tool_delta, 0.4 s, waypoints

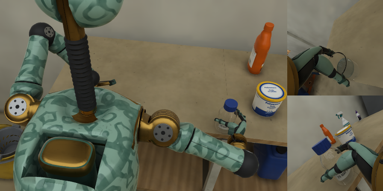R 337 817 730, -44 17 88, 90 0 44, 81, tips 13 -10 103, 18 89 104, 3 89 105. L -206 808 816, 0 100 0, 52 0 -86, 81, tips 13 10 103, 20 -89 104, 5 -89 105. Camera 892, 1 70 72, 100 -2 0

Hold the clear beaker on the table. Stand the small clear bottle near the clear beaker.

R500500500500500500497t500505501i500495501m500495500 L500500500500500500486t500489501i500514501m500512500
